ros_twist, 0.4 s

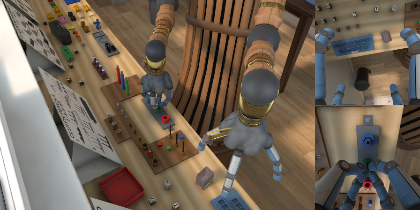R 470 -84 57, 0 0 -100, -19 98 0, 11, tips 0 -15 178, 16 0 179, 1 16 178, -14 -1 179. L 766 328 281, 0 0 -100, 0 -100 0, 195, tips 0 110 179, 110 0 179, 0 -110 179, -110 0 179. Camera 1302 361 1020, -61 -33 -72, -45 89 -2

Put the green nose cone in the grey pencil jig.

right_twist: {linear: {x: -0.001, y: 0.000, z: -0.013}, angular: {x: 0.00, y: 0.00, z: 0.00}}
right_gripper: {position: 0.000}
right_thumb: {thumb_x: 0.000, thumb_y: 0.000, thumb_z: 0.000}
right_index: {index_x: 0.000, index_y: -0.003, index_z: -0.002}
right_middle: {middle_x: 0.000, middle_y: 0.000, middle_z: 0.000}
right_ring: {ring_x: 0.000, ring_y: 0.000, ring_z: 0.000}
left_twist: {linear: {x: 0.000, y: 0.000, z: 0.000}, angular: {x: 0.00, y: 0.00, z: 0.00}}
left_gripper: {position: 0.195}
left_thumb: {thumb_x: 0.000, thumb_y: 0.000, thumb_z: 0.000}
left_index: {index_x: 0.000, index_y: 0.000, index_z: 0.000}
left_middle: {middle_x: 0.000, middle_y: 0.000, middle_z: 0.000}
left_ring: {ring_x: 0.000, ring_y: 0.000, ring_z: 0.000}
